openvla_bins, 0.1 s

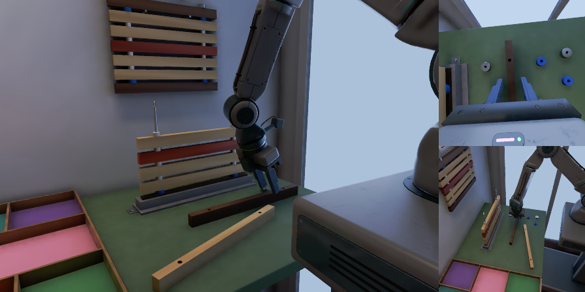R 130 105 765, 36 83 42, 55 17 -81, 38. Base. Camera 315, -1 -98 -21

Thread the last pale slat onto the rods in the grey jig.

122 128 114 128 122 127 89 128 128 128
